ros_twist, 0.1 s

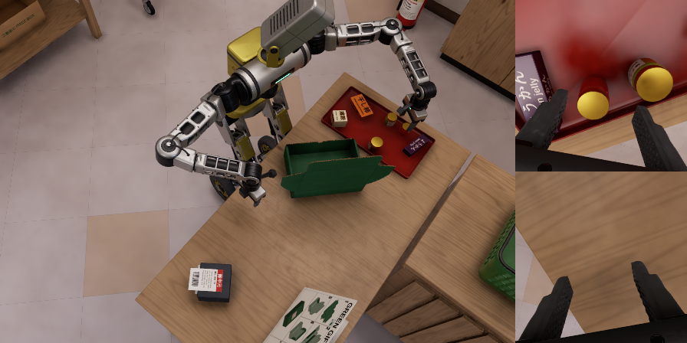R 336 -335 871, 0 0 -100, 100 0 0, 60. L 489 380 894, -1 -1 -100, -90 43 1, 66. Base. Camera 817 -807 2448, -31 32 -90, 65 76 5

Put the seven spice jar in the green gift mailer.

right_twist: {linear: {x: 0.000, y: 0.000, z: 0.000}, angular: {x: 0.00, y: 0.00, z: 0.00}}
right_gripper: {position: 0.060}
left_twist: {linear: {x: 0.014, y: 0.012, z: -0.013}, angular: {x: 0.01, y: 0.01, z: -0.07}}
left_gripper: {position: 0.066}
cmd_vel: {linear: {x: 0.000, y: 0.000}, angular: {z: 0.00}}
